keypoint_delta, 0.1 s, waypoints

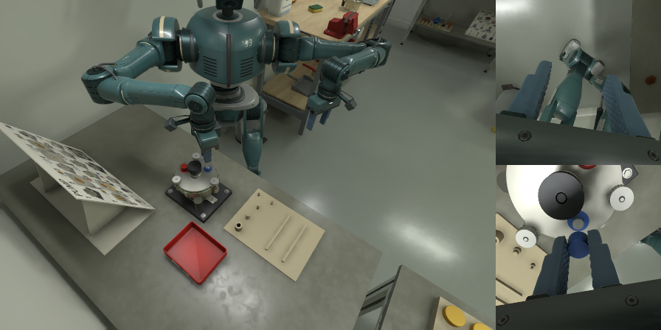R -91 592 516, 0 100 0, -41 0 91, 20. L 280 596 689, 0 100 1, -84 0 -54, 52. Base. Camera 777, 5 77 63, 100 -6 0

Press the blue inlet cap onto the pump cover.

R499500501492499518509499482 L500500499501500500500500501 B500500500
